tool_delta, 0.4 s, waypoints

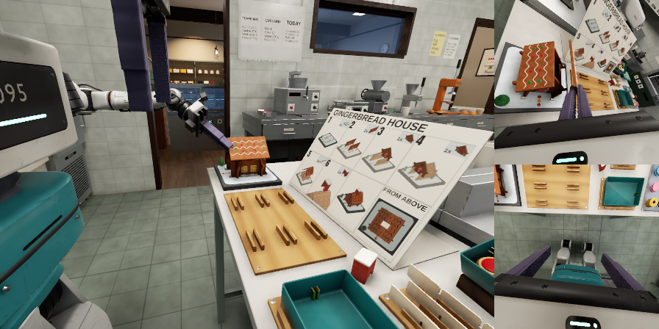R -134 20 339, 0 100 0, 16 0 -99, 128. L -60 196 737, 77 54 -34, 19 -70 -68, 5. Camera 1193, 1 33 94, 100 -2 0

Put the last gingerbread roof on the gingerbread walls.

L504484502500500500498
